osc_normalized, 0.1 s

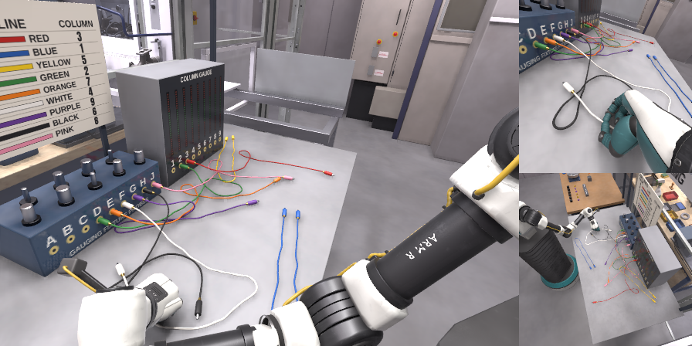R 453 -453 -4, 25 -29 -92, -76 -66 0, 0, tips 18 39 106, 19 50 107, 7 44 63, -10 41 57, -22 41 51. Base. Camera 416 -50 515, -36 -80 -48, -93 37 8

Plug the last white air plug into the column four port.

[-0.012, 0.054, 0.001, 0.000, 0.000, 0.000, 0.99, 0.000, 0.000, 0.000, 0.000, 0.000, 0.000, 0.000, 0.000, 0.000, -0.003, 0.006, -0.006, 0.000, 0.000, 0.000, 0.000, 0.000, 0.000]
